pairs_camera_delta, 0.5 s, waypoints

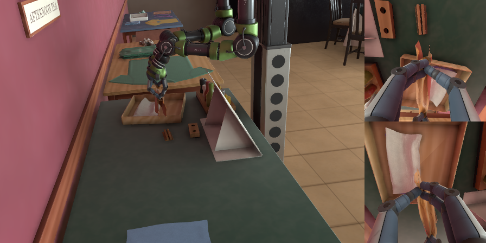R -120 -201 1802, 8 90 43, 100 -10 1, 0, tips 0 -16 143, 12 -2 143, -12 -5 144. L -111 -124 1635, 9 90 43, -100 10 -1, 0, tips 0 6 143, 12 -2 146, -12 -5 143. Base. Camera 743, -7 -90 -42

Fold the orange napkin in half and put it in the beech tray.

R: position x=+0 y=-1 z=+1 rotation rx=-0.1 ry=+0.0 rz=+0.1 thumb thumb_x=+0 thumb_y=+11 thumb_z=-5 index index_x=+0 index_y=-6 index_z=-4 middle middle_x=+0 middle_y=-10 middle_z=-6 | L: position x=+0 y=-1 z=+1 thumb thumb_x=+0 thumb_y=-12 thumb_z=-6 index index_x=+0 index_y=+16 index_z=-8 middle middle_x=+0 middle_y=+4 middle_z=-2
